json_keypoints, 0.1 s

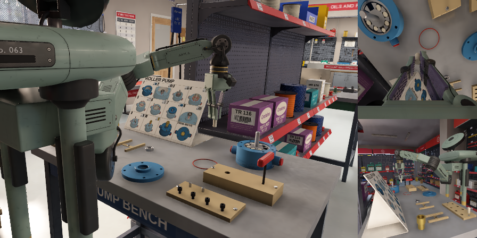R 718 -68 178, -1 0 -100, -93 37 1, 11. Base. Camera -161 -561 399, 78 58 -24, 61 -79 3
{"arm": {"points": [719.0, -67.5, 297.8, 732.6, -73.5, 177.7, 703.6, -61.9, 177.9]}, "base": [0.0, 0.0, 0.000]}

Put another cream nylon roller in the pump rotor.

{"arm": {"points": [739.3, -116.9, 301.5, 749.0, -119.3, 181.5, 729.7, -113.9, 181.5]}, "base": [0.1, 0.0, 0.000]}
